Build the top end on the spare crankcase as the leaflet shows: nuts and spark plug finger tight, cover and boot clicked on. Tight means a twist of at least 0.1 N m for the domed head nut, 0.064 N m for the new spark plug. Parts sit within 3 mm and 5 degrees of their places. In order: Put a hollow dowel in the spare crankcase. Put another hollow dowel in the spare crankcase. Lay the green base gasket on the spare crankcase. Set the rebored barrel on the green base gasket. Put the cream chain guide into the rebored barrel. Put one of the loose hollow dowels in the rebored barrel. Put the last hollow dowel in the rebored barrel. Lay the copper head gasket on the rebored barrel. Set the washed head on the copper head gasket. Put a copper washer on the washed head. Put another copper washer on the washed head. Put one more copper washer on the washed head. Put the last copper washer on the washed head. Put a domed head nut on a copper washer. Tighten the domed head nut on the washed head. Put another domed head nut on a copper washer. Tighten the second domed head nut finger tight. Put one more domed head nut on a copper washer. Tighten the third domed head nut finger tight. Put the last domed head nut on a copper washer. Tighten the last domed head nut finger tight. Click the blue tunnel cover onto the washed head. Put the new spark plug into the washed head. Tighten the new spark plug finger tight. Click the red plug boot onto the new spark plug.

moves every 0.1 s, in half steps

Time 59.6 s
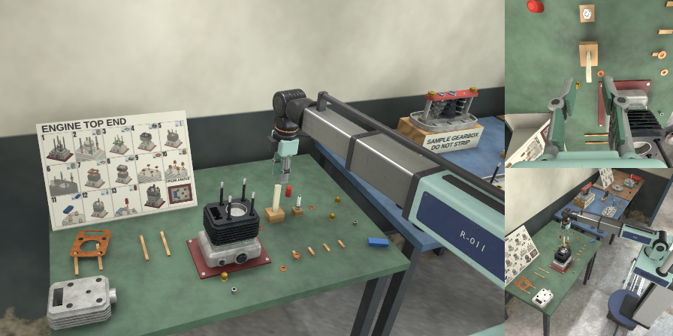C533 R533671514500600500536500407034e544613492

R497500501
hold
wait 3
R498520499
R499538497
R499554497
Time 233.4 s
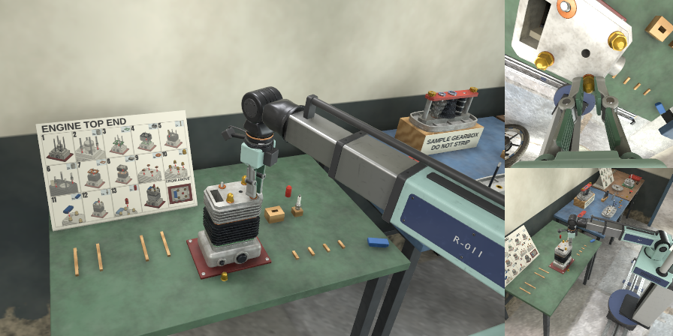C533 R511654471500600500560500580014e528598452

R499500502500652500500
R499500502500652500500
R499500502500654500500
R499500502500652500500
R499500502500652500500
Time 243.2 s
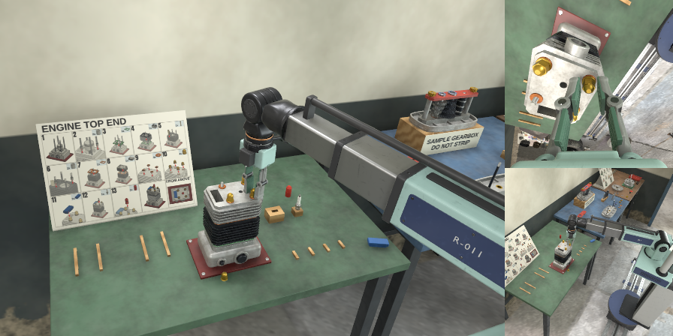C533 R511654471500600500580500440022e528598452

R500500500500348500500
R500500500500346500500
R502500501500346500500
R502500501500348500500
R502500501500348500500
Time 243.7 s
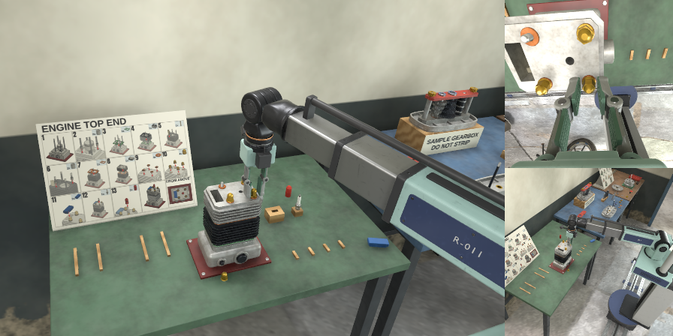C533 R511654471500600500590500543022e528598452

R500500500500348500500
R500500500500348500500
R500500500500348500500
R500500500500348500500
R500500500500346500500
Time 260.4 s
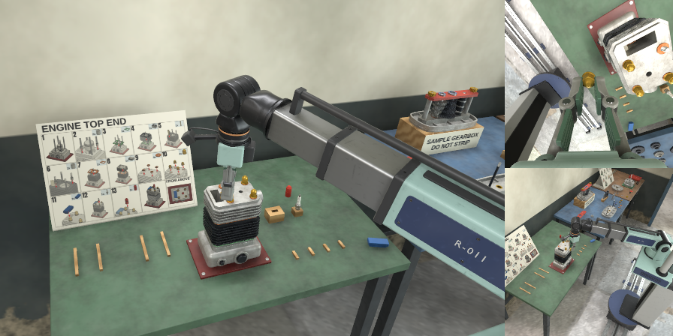C533 R495636448497600500502500600014e516586431

R494336532500390496500
R492338541499390497500
R491344553498390499500
R489354568497390501500
R486388593497392503500
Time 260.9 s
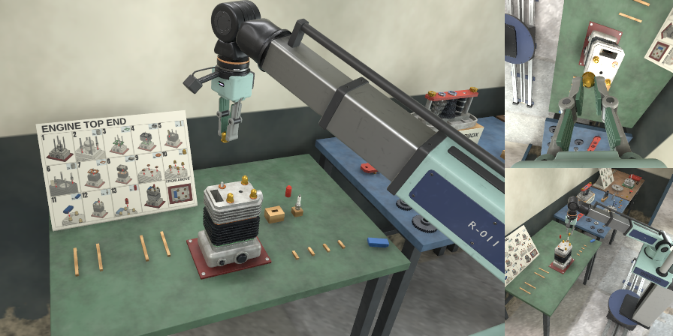C533 R493604458498600498431500572014e512557441

R483434613496394505500
R483510613494396504500
R487578600492400503500
R491628573493404501500
R496652551493410501500
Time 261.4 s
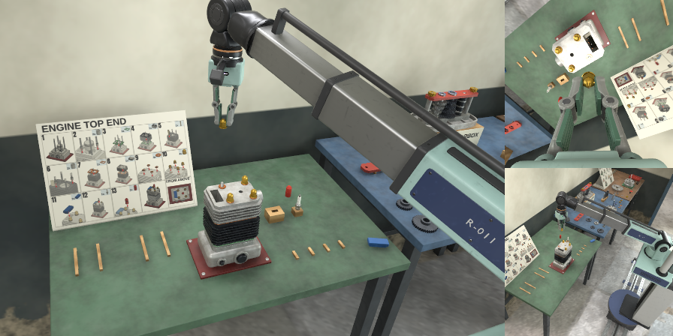C533 R490612478500600491400501508014e507559464

R498660532495414502500
R499660522496420500500
R500656513496430500500
R500642509496440498500
R501598503498460499500
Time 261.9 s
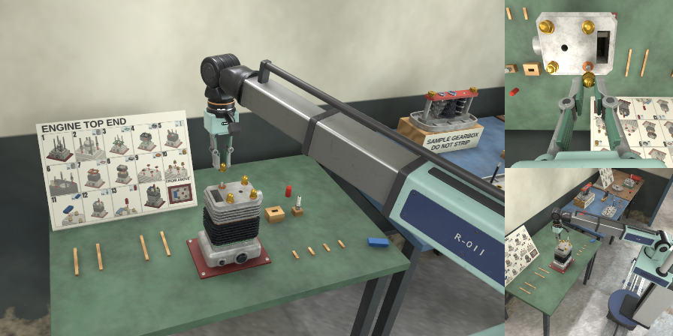C533 R490644482505599489410500457014e504588470

R500552500
R500516500
hold
hold
hold
R500510500
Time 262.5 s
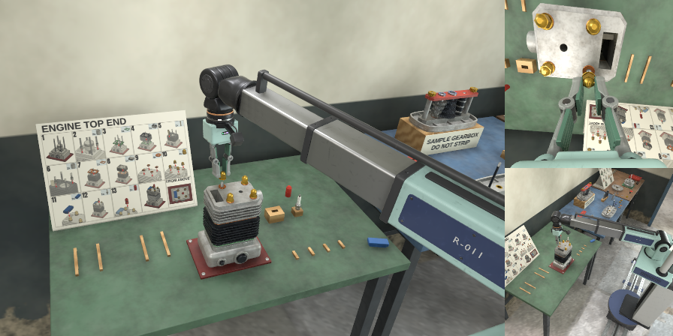C533 R490648482506599489412500452014e504593470

R500520500
R500528500
R500528500
R500520500
hold
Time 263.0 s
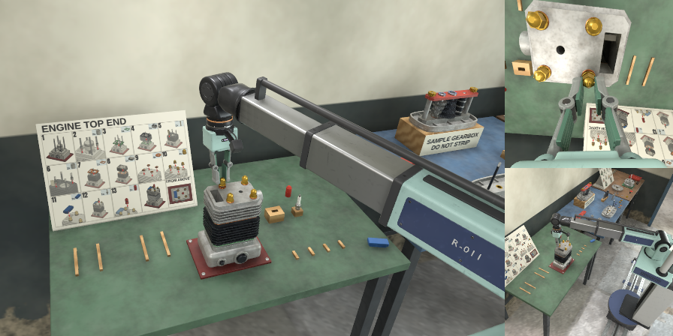C533 R490653482506599489412500452014e504597470

hold
R500502500500500500514
R500502500500500500508
hold
hold
R501500498502500501500
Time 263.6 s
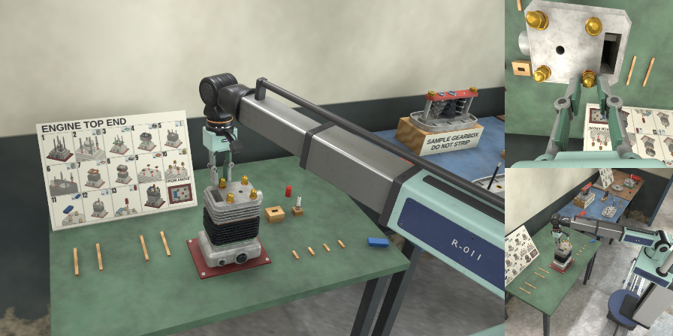C533 R490653482506599489412500452022e504598470

R503500493512500508500
R506500487521500512500
R508498486521500512500
hold
R501500498
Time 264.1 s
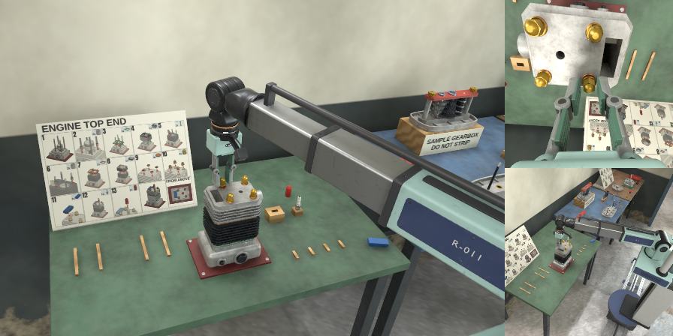C533 R491653480500600499412500452022e508597463

R498500499502500501485
hold
R500500500
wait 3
R500502500
hold
hold
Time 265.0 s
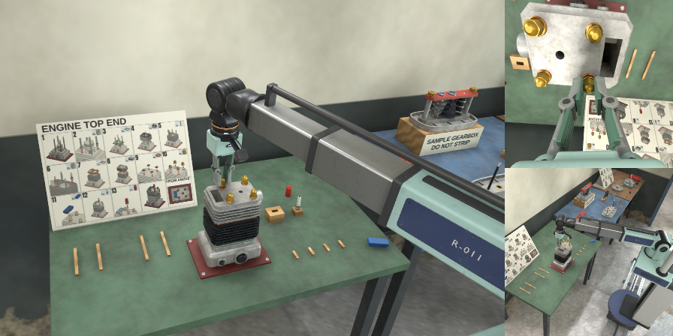C533 R491653480500600500412500452014e509597462

R500504500500546500500
R500504500500592500500
R500504500500630500500
R500504500500642500500
R500504500500646500500
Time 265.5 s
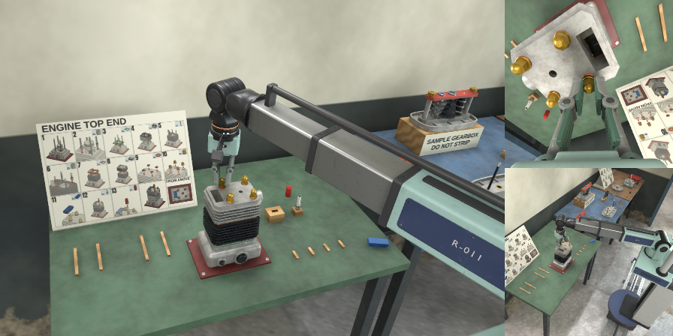C533 R491653480500600500402500520014e508597462

R500504500500648500500
R500504500500648500500
R500504500500648500500
R500504500500646500500
R500504500500646500500
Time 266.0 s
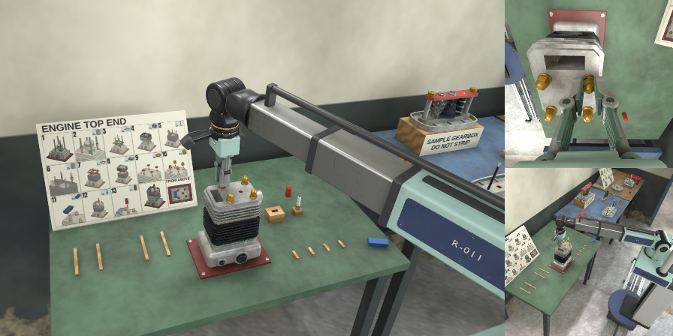C533 R491653480500600500468500595014e508598462

R500504500500648500500
R500504500500648500500
R500504500500648500500
R500504500500648500500
R500504500500648500500
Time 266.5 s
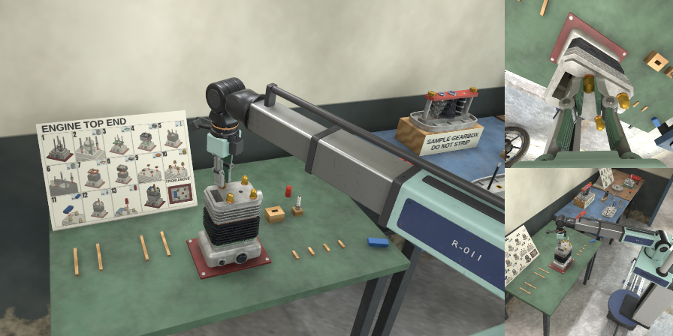C533 R491653480500600500566500575014e508598462

R500504500500648500500
R500504500500646500500
R500504500500646500500
R500504500500646500500
R500504500500648500500
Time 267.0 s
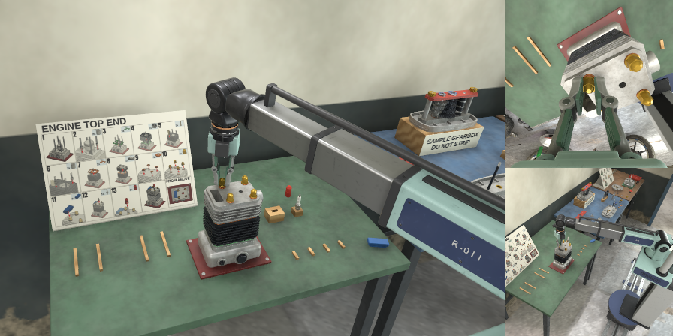C533 R491653480500600500598500481014e508598462

R500504500500648500500
R500504500500648500500
R500504500500648500500
R500504500500648500500
R500504500500648500500
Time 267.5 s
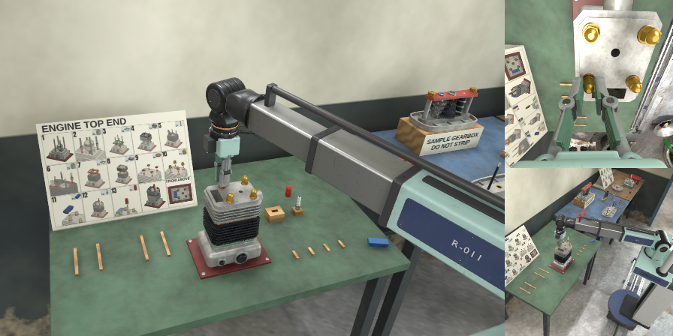C533 R491654480500600500532500405014e508598462

R500504500500648500500
R500504500500646500500
R500504500500640500500
R500502500500600500500
R500502500500556500500
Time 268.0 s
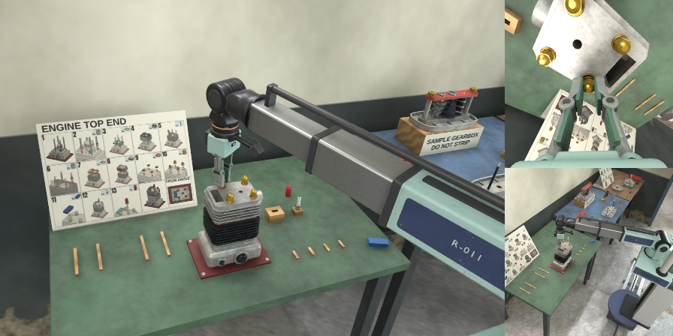C533 R491654480500600500445500417014e509598462

hold
hold
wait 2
R500502500500500500514
R500502500500500500508
hold
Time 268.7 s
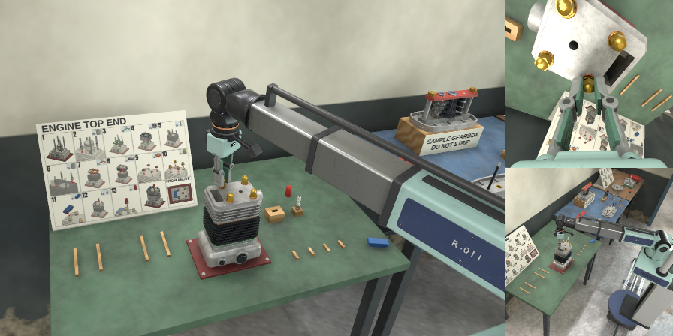C533 R491654480500600500441500419016e509598462

hold
hold
hold
R500500500500474500500
R500500500500428500500
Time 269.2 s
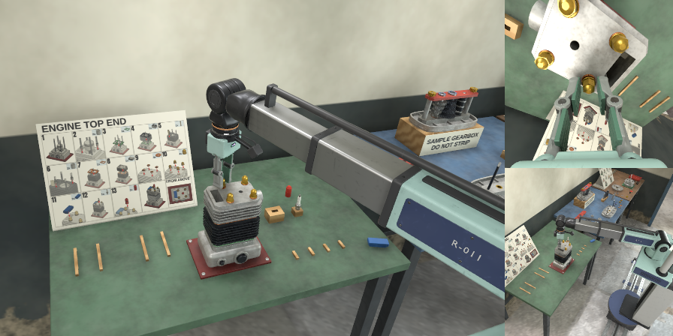C533 R491654480500600500447500416022e509598462

R498500499500386500500
R498500499500360500500
R498500499500352500500
R500500500500348500500
R500500500500348500500
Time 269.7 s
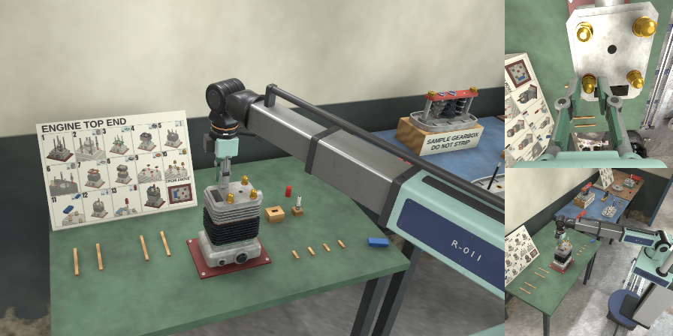C533 R491654480500600500541500409022e508598462

R502500501500348500500
R503500499500348500500
R503500499500348500500
R500500500500346500500
R500500500500346500500
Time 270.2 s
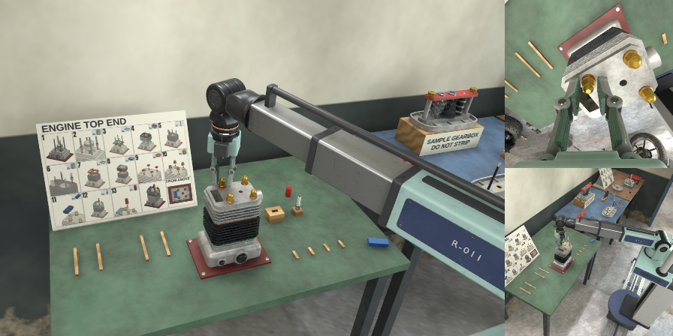C533 R491654480500600500600500495022e509598462

R500500500500348500500
R500500500500348500500
R500500500500348500500
R500500500500348500500
R500500500500348500500
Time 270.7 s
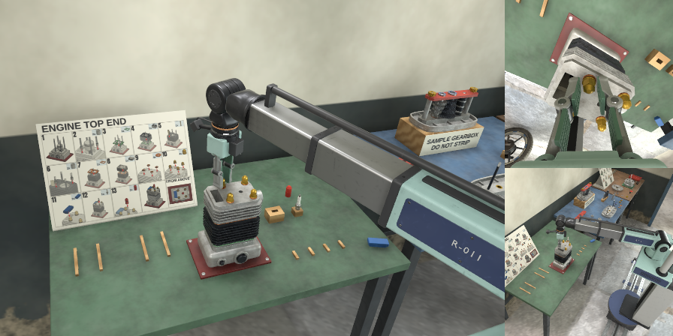C533 R491654480500600500551500586022e509598462

R500500500500348500500
R499500502500348500500
R499500502500346500500
R499500502500346500500
R500500500500348500500
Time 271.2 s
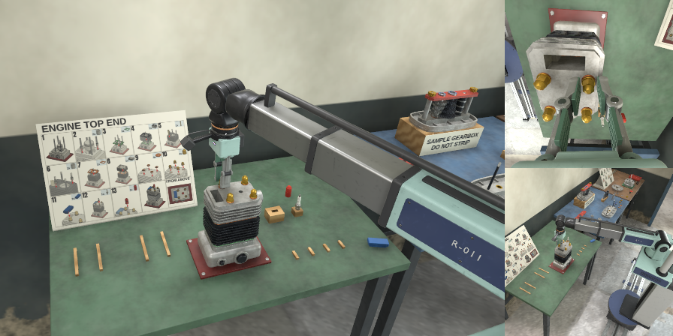C533 R491654480500600500447500585022e508598462

R500500500500348500500
R500500500500348500500
R500500500500374500485
R500500500500420500500
hold
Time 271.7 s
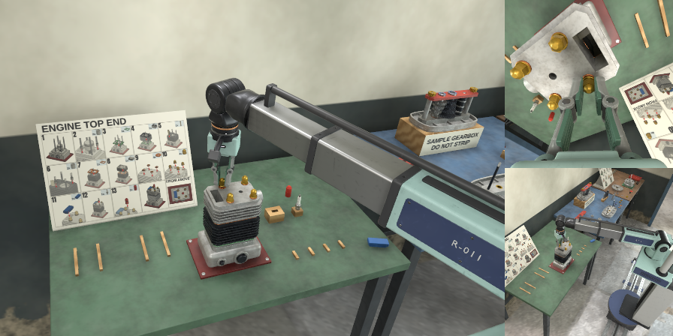C533 R491654480500600500401500517014e508598462

hold
hold
hold
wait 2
R500500500500548500500
R500500500500596500500
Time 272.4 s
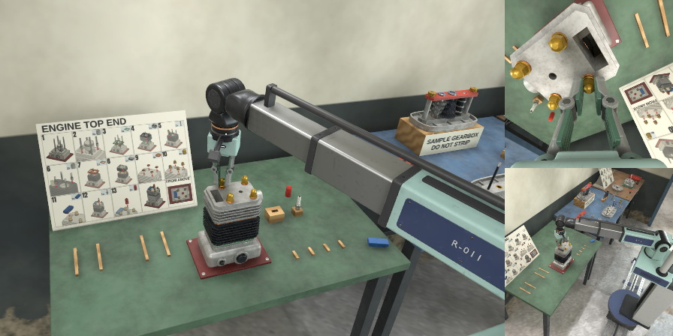C533 R491654480500600500401500517014e508598462

R500500500500634500500
R500500500500648500500
R500500500500652500500
R500500500500652500500
R500500500500652500500
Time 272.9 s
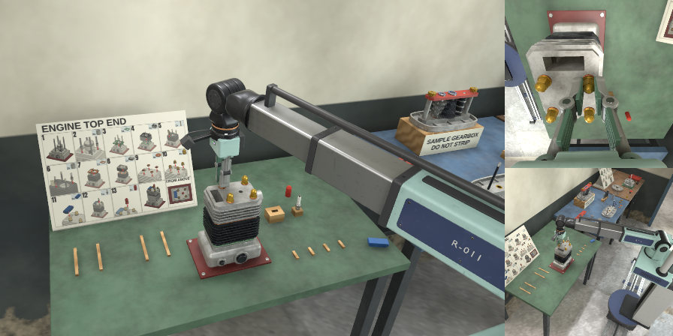C533 R491654480500600500472500596014e508598462

R500500500500652500500
R500500500500652500500
R500500500500652500500
R500500500500652500500
R500500500500654500500
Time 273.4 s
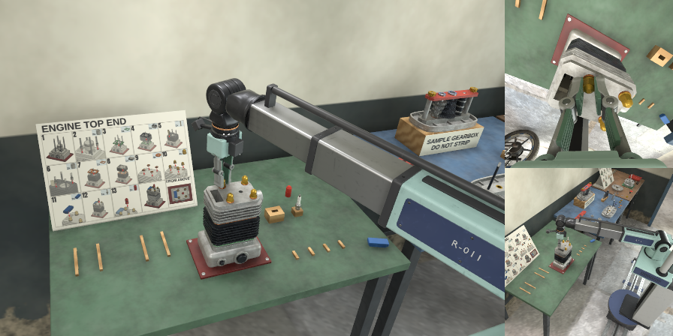C533 R491654480500600500564500577014e509598462

R500500500500654500500
R500500500500654500500
R500500500500652500500
R500500500500652500500
R500500500500652500500
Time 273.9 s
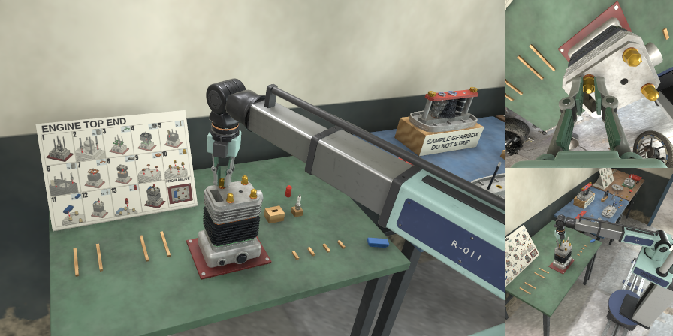C533 R491654480500600500598500478014e509598462

R500500500500652500500
R500500500500652500500
R500500500500652500500
R500500500500652500500
R500500500500654500500
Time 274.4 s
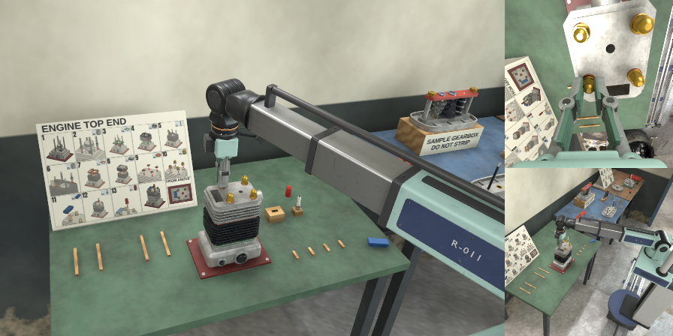C533 R491654480500600500515500401014e508598462

R500500500500654500500
R500500500500646500500
R500500500500604500500
hold
R500500500500520500500
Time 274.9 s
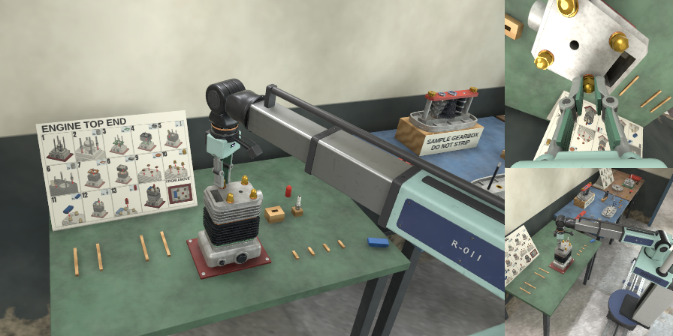C533 R491654480500600500442500419014e508598462

hold
hold
hold
R500500500500500500514
R500500500500500500508
hold
